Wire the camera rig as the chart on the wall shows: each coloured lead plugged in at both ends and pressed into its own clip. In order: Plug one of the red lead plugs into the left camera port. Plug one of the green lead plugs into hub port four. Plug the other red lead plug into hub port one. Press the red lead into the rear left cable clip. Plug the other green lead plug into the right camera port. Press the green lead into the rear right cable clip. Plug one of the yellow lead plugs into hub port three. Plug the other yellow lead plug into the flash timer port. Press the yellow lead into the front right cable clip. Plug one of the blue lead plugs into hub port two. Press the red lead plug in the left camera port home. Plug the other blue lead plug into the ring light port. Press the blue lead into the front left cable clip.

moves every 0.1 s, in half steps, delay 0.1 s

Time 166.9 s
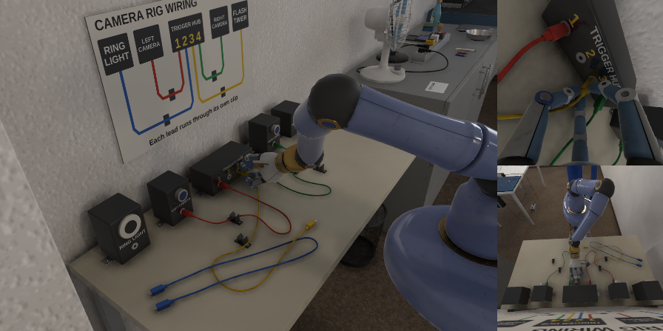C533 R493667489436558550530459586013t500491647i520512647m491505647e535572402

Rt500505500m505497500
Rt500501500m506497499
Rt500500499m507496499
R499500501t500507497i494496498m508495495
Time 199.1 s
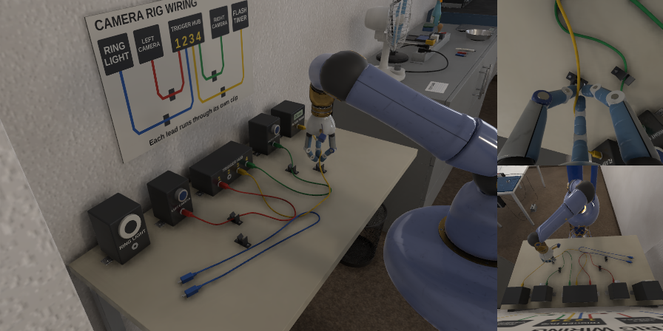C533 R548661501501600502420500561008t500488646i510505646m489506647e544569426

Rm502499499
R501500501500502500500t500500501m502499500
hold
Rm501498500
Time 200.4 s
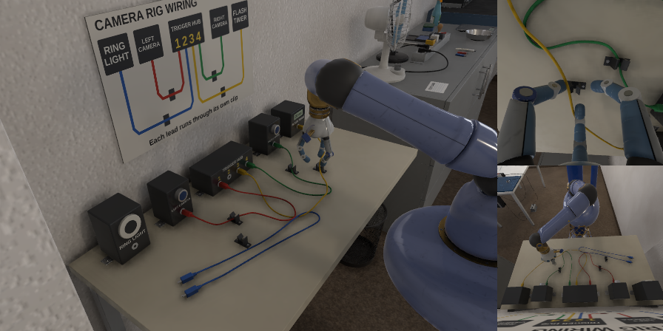C533 R547661501502600501457500590042t500470646i524514646m474515646e542572424

R500504503500526500500t500511497i484491494m514492495
Rt500512496i484491493m516490493
R501500501500504500500t500507498i491495497m509494497
R501500499t500502500i499499501m501499500
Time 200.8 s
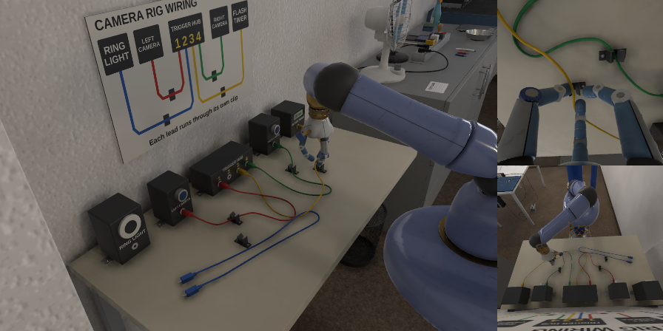C533 R547662501502600500472500596014t500481643i509505641m488508642e541574425

Rt500499502i503502504m497501503
Rt500498502i504503503m496502503
Ri504502503m496502503
Rt500499501i503502502m496502502
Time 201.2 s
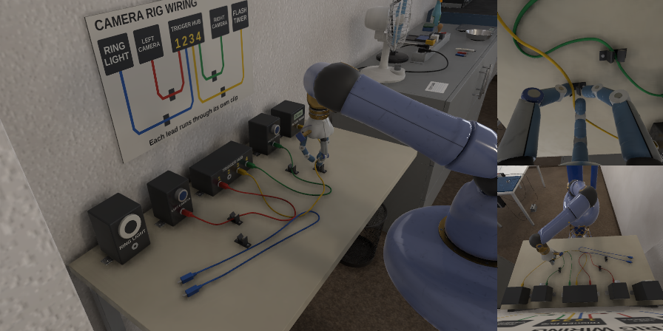C533 R547662501502600500472500596017t500480645i511506644m487508644e541574424

Rt500499501
hold
Ri501501500m498501501
R499498501500498500500t500498500i504502501m496502501
R499498501500496500500t500494500i509505501m492504501
Rt500492500i512507501m491505501
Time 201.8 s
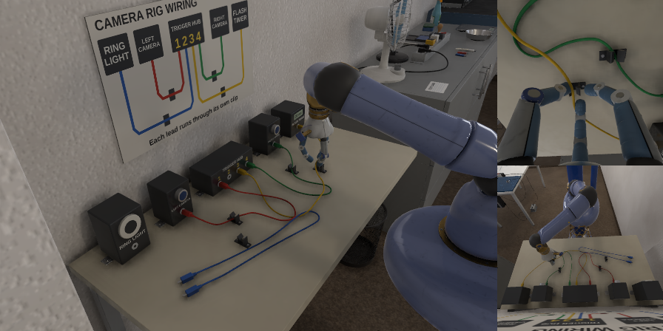C533 R547662501502600500471500596024t500478646i515509646m483510645e541574424

Rt500493500m491504501
Rt500495500m493503501
Rt500497501m495502501
Rm496502501
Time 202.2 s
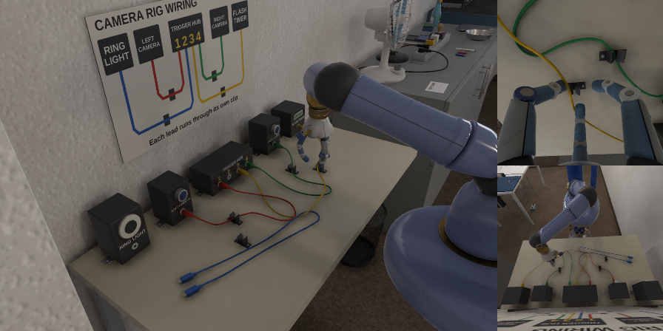C533 R547662501502600500470500595044t500469646i525515647m474515646e541574425

Ri498499499m499500500
R500502500t500505498i494496498m506496498
R499506501501502501500t500507497i492495497m509495497
R497512503501504501500t500506498i494496498
R499518501500504500500i497498500m504498500
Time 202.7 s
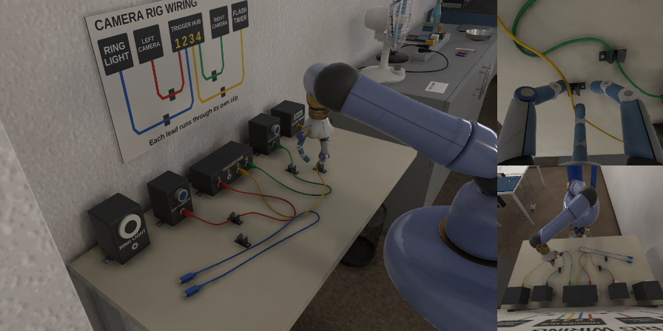C533 R547663502501600501471500596037t500472645i521512645m477513645e541574425

R499520501500504500500t500500501i500500501m500500501
R499520501i501501501
R500516500m499500501
R500514500i501501501
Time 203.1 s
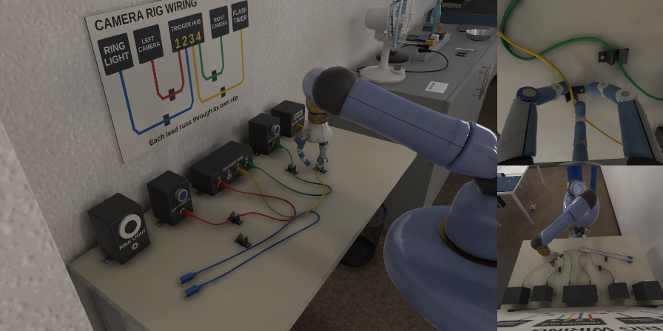C533 R546667502501600501473500596031t500474646i519511645m480512645e541577426

R500510500i501501501m498500501
R500508500i501501501
R500508500
Rm499501500
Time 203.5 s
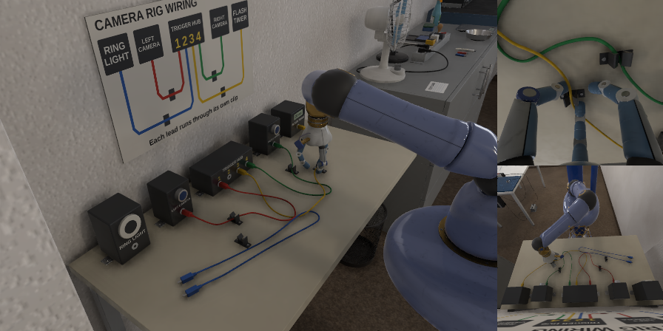C533 R546669502501600501473500596033t500474646i520512646m479512646e541578426

Ri501500500
hold
Rt500500501
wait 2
R499500499500484500500t500499500m498501500
R499500496500470500500t500497500i503502501m496502501
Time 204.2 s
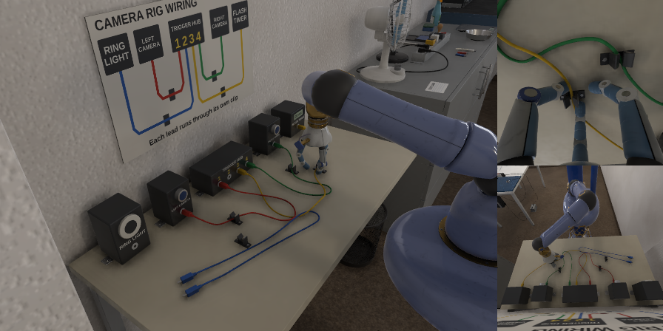C533 R546669502501600501473500596033t500474646i521512646m479512646e541578426

R501500493500460500500t500493500i507504501m493504501
R501498490500456500500t500491501i509505501m491505501
R501498490500454500500i509505500
R503496491500458500500t500496500i507504500m494503500
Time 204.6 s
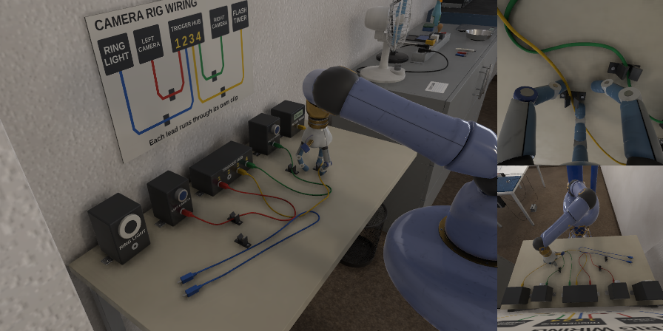C533 R546669500501600501449500586045t500468646i525515647m474515646e541576426

R504494493500472500500i503502500m497501500
R504494496500484500500m499500500
R501496499i499500500
hold
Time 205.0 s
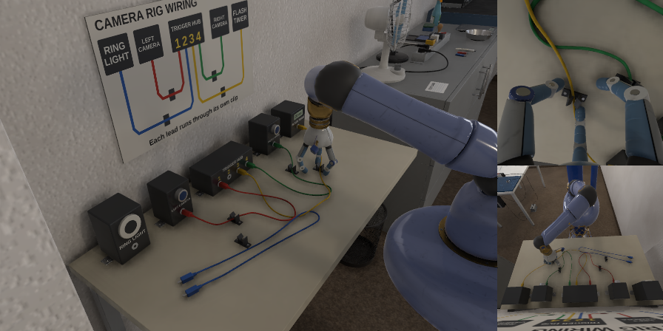C533 R547668499501600501431499572056t500464647i531518647m469518647e542573425

hold
R500478500
R499454499
R493434487
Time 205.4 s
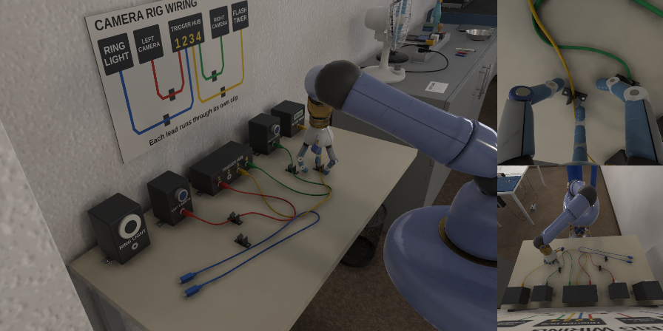C533 R547667499501600501430499572056t500464647i531518647m469518647e542572424

R483426475499498501500
R464440445496496507500
R445460421496496513500
R434478405496494516500
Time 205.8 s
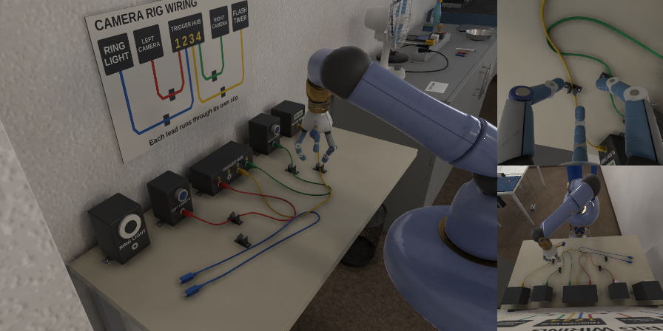C533 R543653493498600501429498571056t500464646i531518647m469518647e543563417

R431488399493492518500
R430492398492492520500
R430494398490492521500
R430494398492492523500e516468443
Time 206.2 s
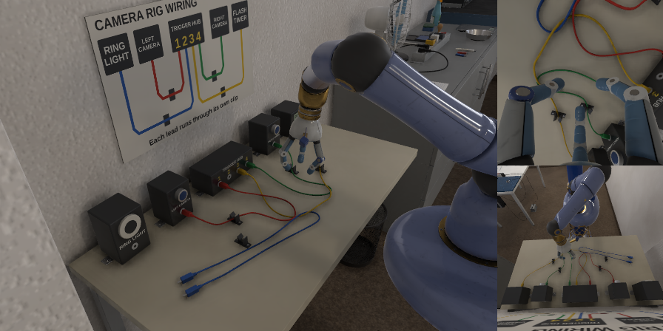C533 R528650472485599497427491567056t500464647i531518647m469518647e545554401

R428494399492490523500
R427496400490490524500
R425500402488490524500
R423506408488490524500
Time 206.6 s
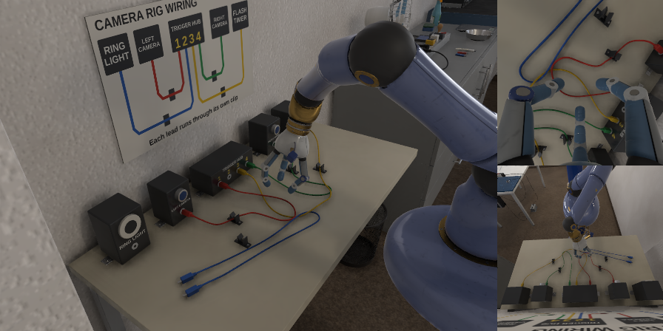C533 R513649450470595490424483563056t500464647i531518647m469518647e549548390

R418510409489490526500e500500477
R416512409490490524500
R416512409489490523500
R416512412488492521500
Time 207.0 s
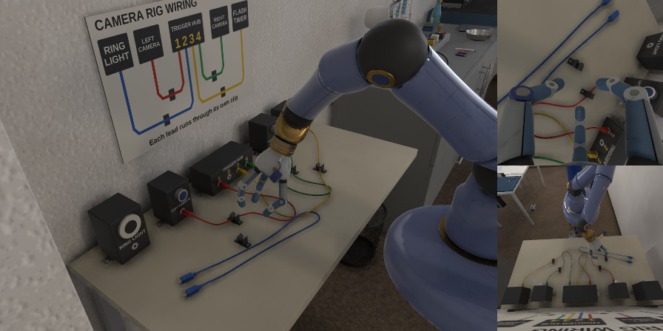C533 R495650430456587480424475559056t500464647i531518647m469518647e550547384

R416514412488492521500e484522482
R414516410489492520500e480530478
R416518415490492518500e477534478
R427526426493494516500e476536482
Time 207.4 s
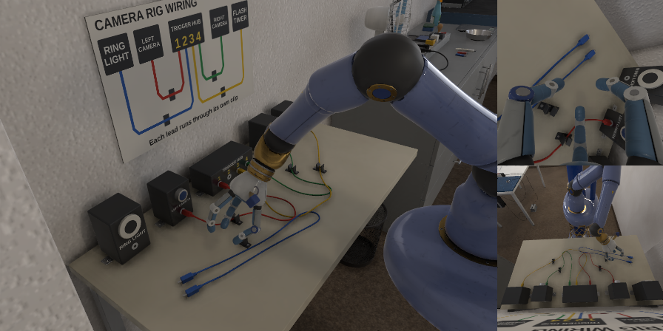C533 R477653410446578470424469557056t500464647i531518647m469518647e547551380

R440536441494496511500e474540486
R457542458496498507500e476540490
R471538472
R486524486
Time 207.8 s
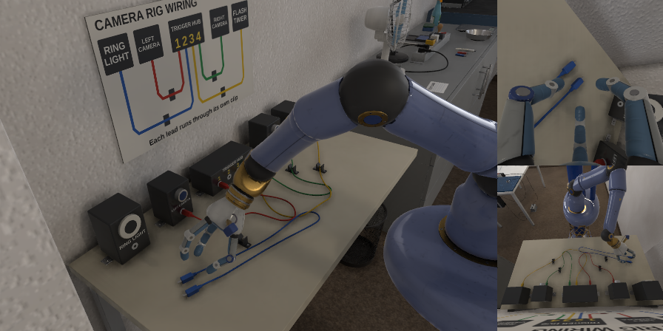C533 R464660397441573465424466556056t500464647i531518647m469518647e542559377

R494508497
hold
hold
hold
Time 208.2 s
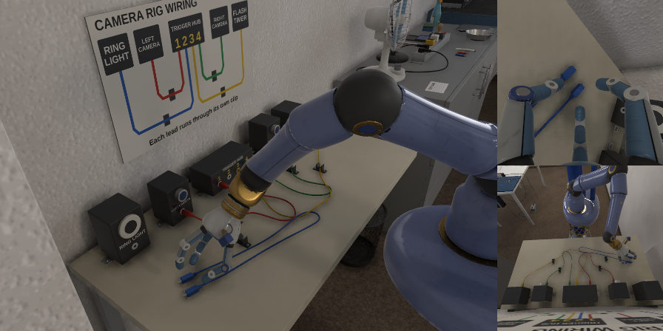C533 R463663395441572465425465556056t500464647i531518647m469518647e541562376

hold
R489504503500500503500t500503500i498498500m502499500
R479510504t500508500i493495500m507496500
R479518504t500512500i490494500m510494500
R489524503500498500500t500506498i491495497m509495497
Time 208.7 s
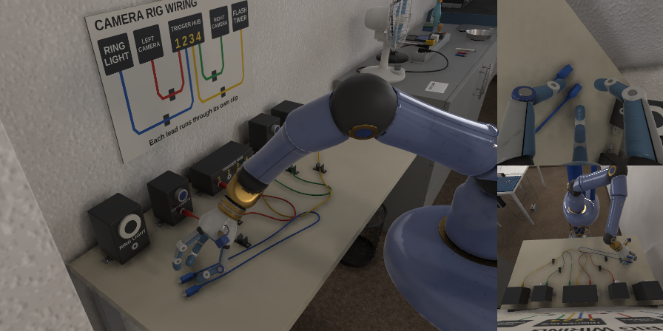C533 R460664396440572465425465556047t500469647i527516647m472516647e539563377

R496522501t500501500i499499500m501500500
R500520503t500502500i498499500m502499500
Rt500509498i490494497m510494497
Rt500517493i477487488m522487488
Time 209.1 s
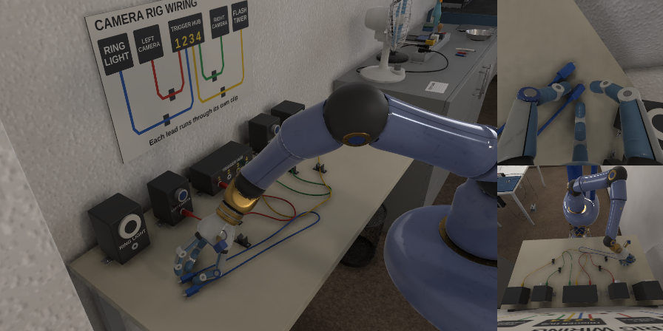C533 R459668396440571464424465555033t500477645i522513646m479513646e537567378

Rt500520490i473484482m527484483
R500502500501500501500t500493504i507504504m493504504
R500500500t500489506i517510510m487505507
Rt500487506i522513512m485506507
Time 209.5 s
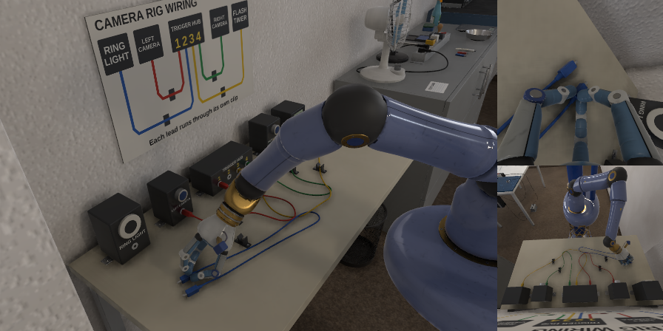C533 R459669396440571464425464555010t500484643i508504640m488509643e537568379

Rt500492504i506504504m494502503
R500508497t500501502i496498500m502498501
R500514497t500503501
Rt500503501i494496499m503496500
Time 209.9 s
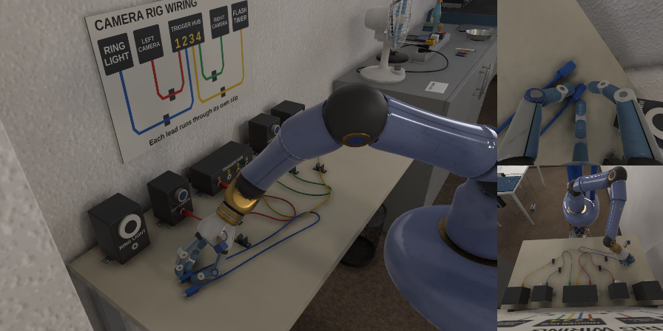C533 R459668396440571464425464555023t500483645i518511647m483512647e537567379

Rt500501501i495497499m503496500
Rt500501500i494496497m504495498
Rt500506497i488493493m511491493
R499508501t500510494i483490489m516487489
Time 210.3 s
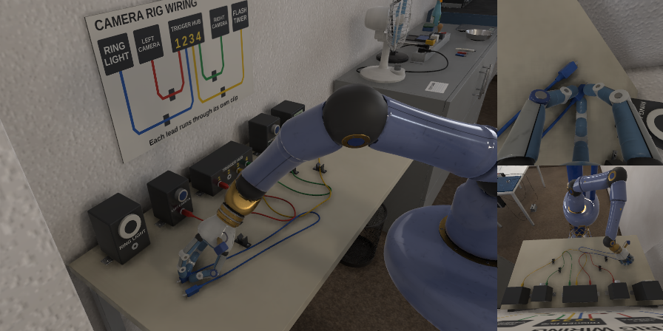C533 R459669396440571464425464555012t500488645i512507645m488510646e537568378

Rt500509495i487493491
R499500501t500509495
R500494503t500510495i488494492
R501482501i490495494e506490491
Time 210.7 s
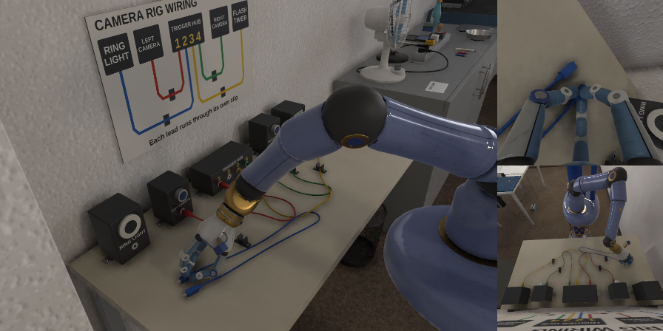C533 R459669396440571464425464555006t500489644i507503641m489509645e537568379

R501472501t500509495i494497497m513488491
R500466497t500506497i501500502m509491494
R500466500
R500476500m509490494
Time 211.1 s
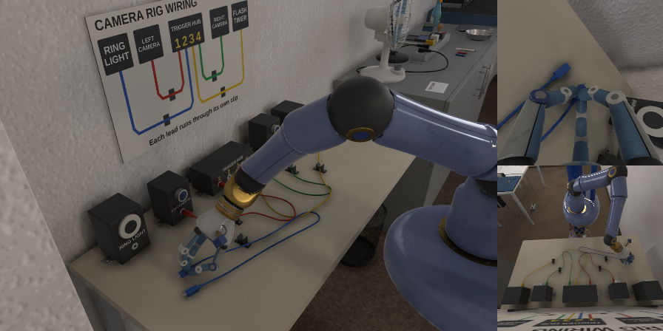C533 R459663396440571464425464555005t500488644i505502641m489509645e539564377

hold
hold
Rm507490494
R501498501t500506497
R513486510
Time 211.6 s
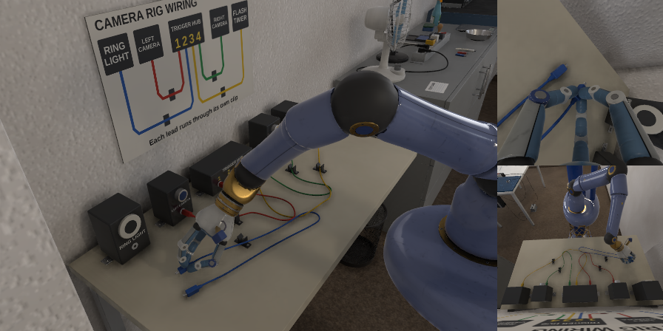C533 R459661396440571464425464555006t500488644i506503642m489509645e540562377

R526468522i501500500m506490495
R543454536500502500500
R560450547500504500500t500507496i500499499m507490494e530452512
R571456559499516501500t500509495i497498498m509489493e534450511
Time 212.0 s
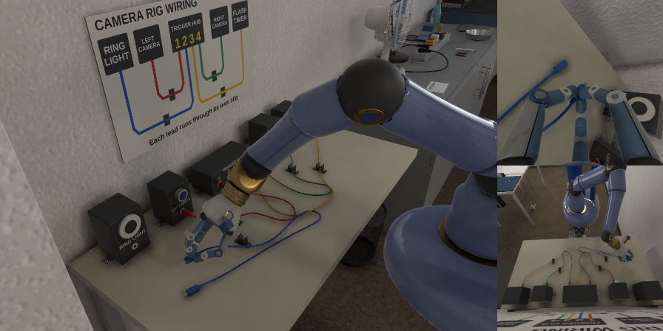C533 R464655400439571465425464555007t500488645i506503642m488509645e543557379

R576464563497528503500t500511494i495497497m512487491e538450509
R579476568497538503500t500512493i493496496m513486490e538456509
R579486568499542504500i494497497e533464507
R570494574497546506500i495497497e521476507
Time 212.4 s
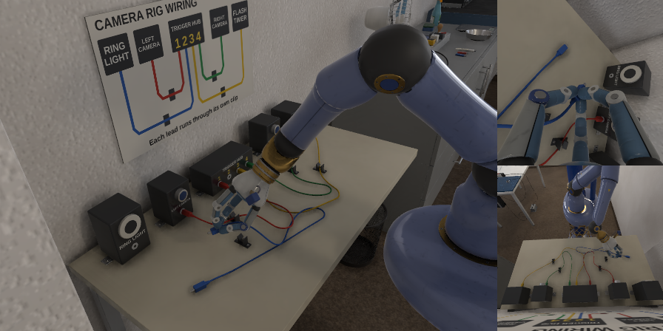C533 R479648414432569476437463569005t500488644i505502641m489508645e551546381

R560500581497548506500i496498498e511488508
R545506589500550506500e499500507
R534510592500552506500m513485490e487512504
R524514593501552507500e477522503
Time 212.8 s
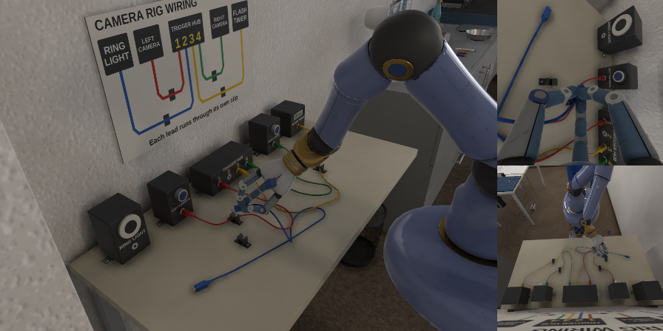C533 R492647431425566499466462586005t500488644i505502641m488508645e553544383

R517516595503550506500e473530502
R512518596503550506500e470536502
R508520597503550506500e466542503
R500528598503546506500e460552506
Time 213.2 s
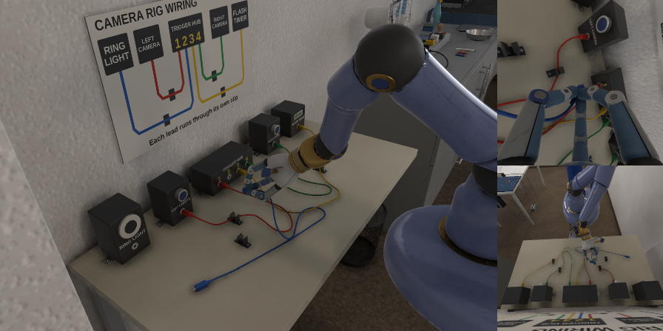C533 R496650452427563527500461592005t500488644i504502641m488508645e548549385

R487534593504542504500t499513493i498498498m513484489
R475540582504534504500
R465542564503524503500
R464538546503514503500
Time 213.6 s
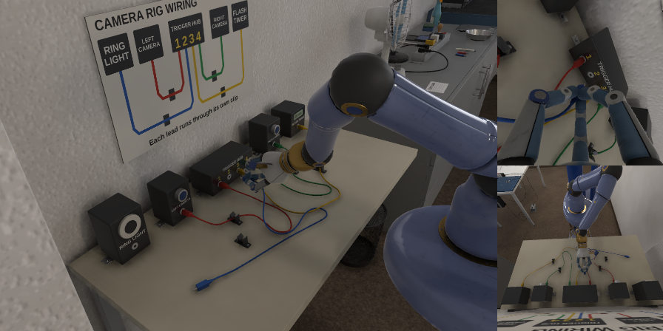C533 R494657472436560548528460587005t500488644i505501641m488508645e540560388

R468530530t499513493i499499500e478544512
R479518516e486528506
Re494512503
Rt499512493i501500500
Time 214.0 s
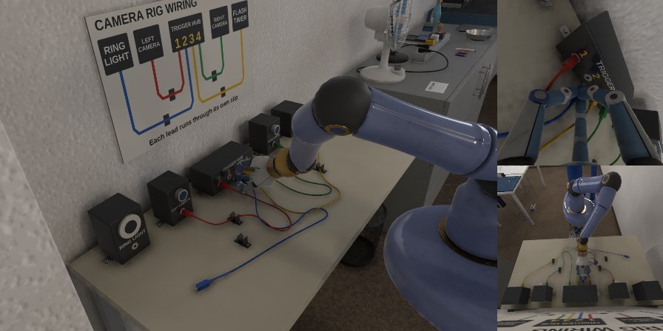C533 R488663479438558553534459585005t500488644i505501641m488508645e535569391

Rt499509495i506503503m508487493
Rt499509495
Rt499508496i498500498m508490494
Rt500504498i498500498m505493496
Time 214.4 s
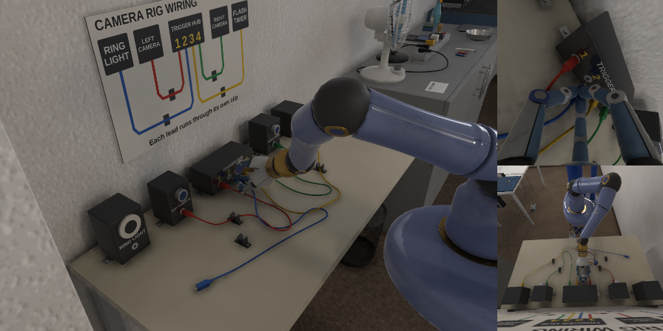C533 R487664479438558553534459585008t500488644i508503643m488508645e535569391

hold
Ri500501501
R497500503499496499500
R493498507500490497500
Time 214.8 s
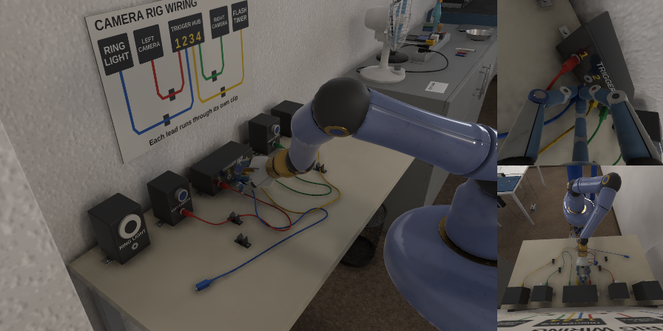C533 R487664479438558553534459585007t500487644i506503642m488508645e535569391

R490498510
R490498507500496500500
R492500506
R494500506
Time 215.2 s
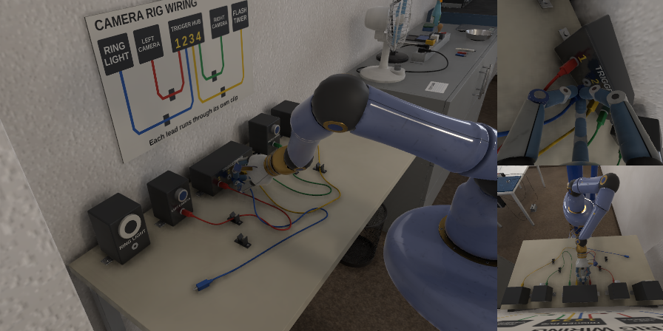C533 R486663481437559550530459586008t500487644i507504643m488508645e536569394

R496500504
R494500503t500506497i499499499
Rt500508497i497498498m507491496
Rt499509496i495497497m509490495
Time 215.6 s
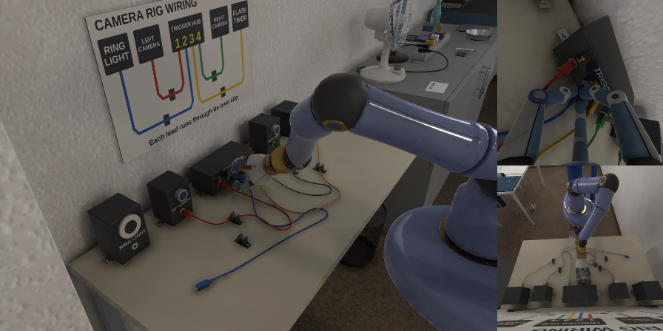C533 R485664481436559550529459586008t500487644i506504642m488508645e536569395

Rt499511495i494497496m511489493
Rt499512494i494496496m512488492
Rt499513493i493495495m514487490
Rt499513493
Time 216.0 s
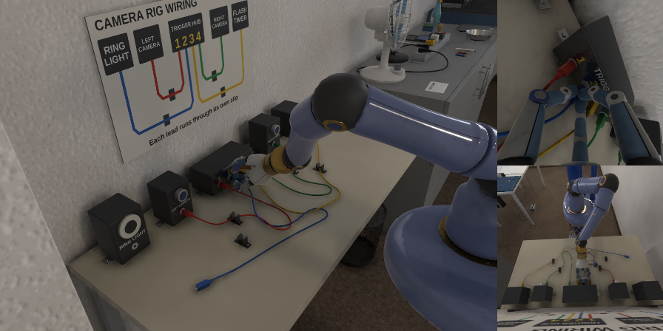C533 R485663481436559550529459586005t500488644i504503641m488508645e536569395

Rt499514492i492495494m515486489
Rt499521487i484490487m524482481
R497504503t499522486i483490486m525481480
R496504504t499522485
R492506506t499522485i484490487
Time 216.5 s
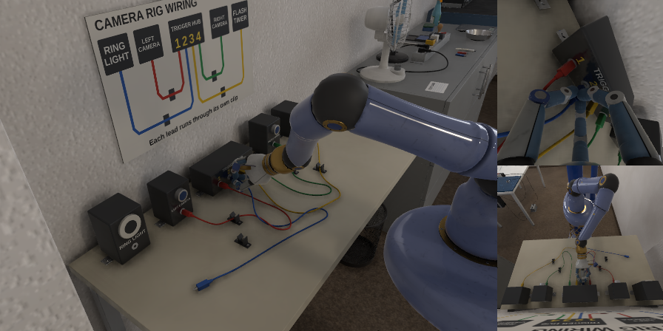C533 R485663482436559550530459586004t500488644i503502640m488508645e536569395

R489506509t499522486i485490488
R487506510
R486506511e494512503
R485506510t500520488i484491488m527484479
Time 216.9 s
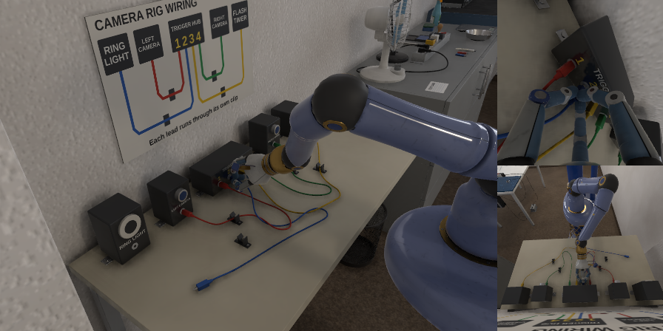C533 R484664482436559550529459586003t500488644i503501639m488507645e535569396

R485506510
hold
R490504507
R493504504
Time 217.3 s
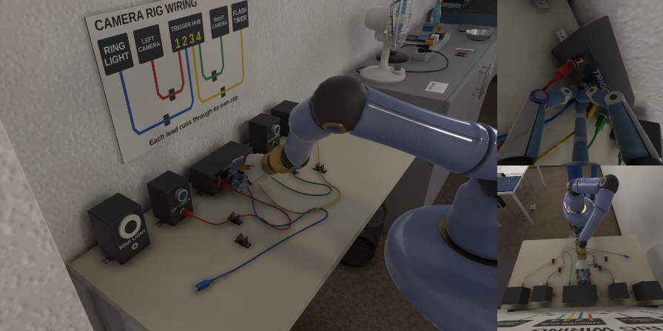C533 R484664482437559550529459586002t500488644i501501638m488508645e535570395

R494504503
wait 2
Rt500512493i491495493m517489488
R494506506t500502499i498499499m503498499
Rt500499500i501500500m499500500
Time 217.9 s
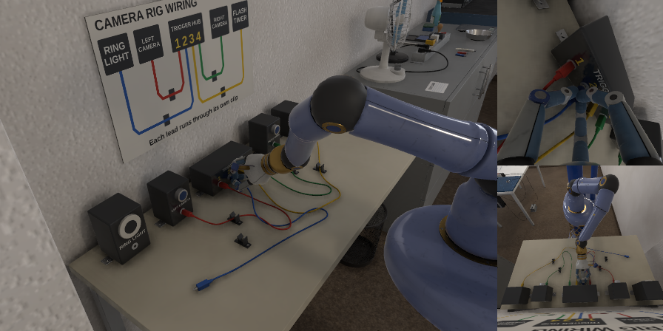C533 R484664482436559550529459586002t500488644i502501638m489508645e535570395

Rt500499500i501501501m499501500
R501506499t500498500i503502501m498501500
R510508493t500498500i504502502m498501500
R515510490t500494500i510506504m494502500
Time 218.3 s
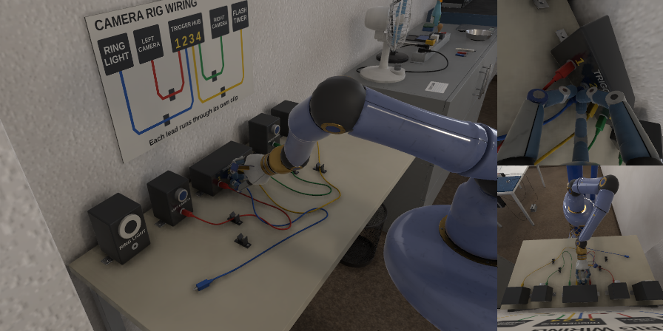C533 R484664482436559550529459586006t500486644i502501638m487510645e535570395

R517508488500502500500t500493501i514508506m492502501
R517508488t500494502i516510507m492502502
R515506490t500496502m493502502
R510508496t500496501i504503502m494501501
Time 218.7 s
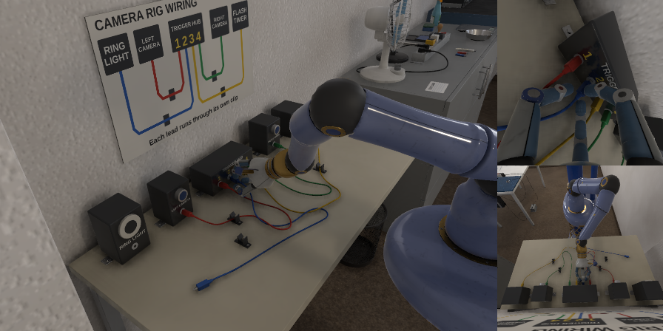C533 R487666480437559550530459586025t500479645i516509644m481512646e535571393

R501508501t500497501
Ri498499500m497500501
Ri499499500
R500500500m500500501
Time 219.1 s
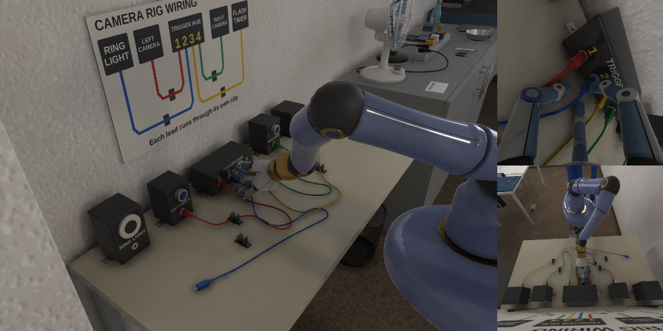C533 R488667480437559550530459586034t500475647i521513646m477512647e534572393

hold
Rt500503500m503499500
R499500501t500506500m506497499
Rm507497499
R499500501t500506500m506497500
Rt500506500m505498500
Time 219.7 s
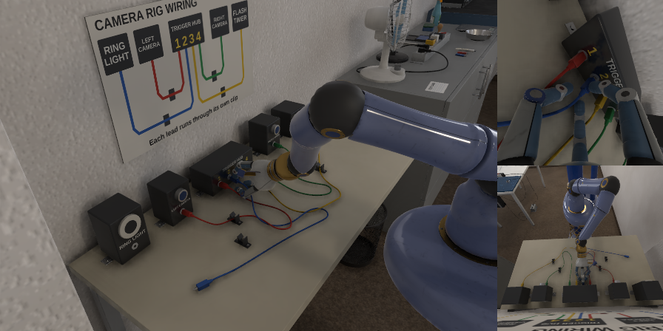C533 R488667480437559550530459586028t500480647i521512647m481510647e534572393

Rt500506500m505498500
Rt500506500m506497500
Rt500506500m505497500
Rt500506500m505497500
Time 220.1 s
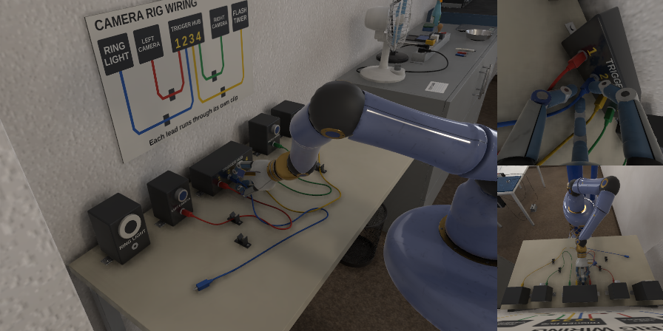C533 R488667480437559550530459586019t500487647i521512647m487507647e534572394

Rt500506499m506497499
Rt500506499m506497499
Rt500501499m505497499
Rm503498500
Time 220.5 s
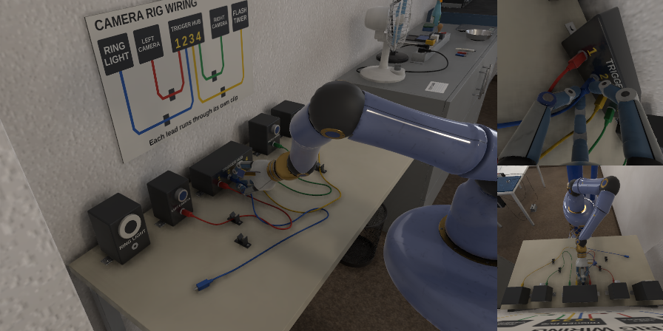C533 R488667480437559550530459586011t500493647i521513647m493504647e534572394

R499500501t500510494i488492494m512493492
Rt500520488i476486487m522487482
R499502501t500526483i468481479m529484473
R499502501500500500500
